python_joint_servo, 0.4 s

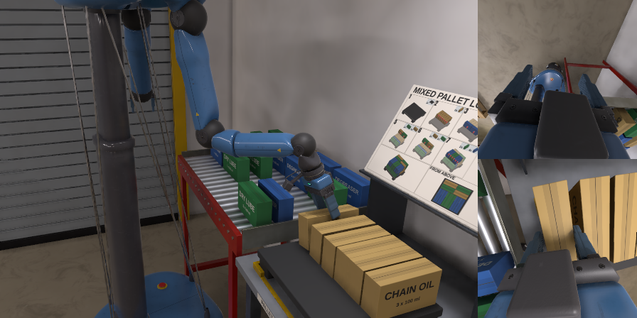R joints 63 6 93 8 -77 -53, 320 -625 113, 29 -27 -92, -22 -95 21, 61. L joints 69 21 89 0 -109 1, 252 658 184, 0 0 -100, 94 -34 0, 94. Torso joints 819. Base. Camera -542 -1395 687, 53 77 -34, 83 -56 1
right.servo_j([1.105, 0.097, 1.628, 0.142, -1.343, -0.918])
right.gripper.move(0.061)
left.servo_j([1.200, 0.361, 1.550, -0.002, -1.910, 0.022])
left.gripper.move(0.094)
torso.move(0.819)
base.move(0.000, 0.000, 0.000)

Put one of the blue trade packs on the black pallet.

right.servo_j([1.106, 0.104, 1.705, 0.140, -1.427, -0.907])
left.servo_j([1.200, 0.361, 1.548, -0.002, -1.909, 0.022])
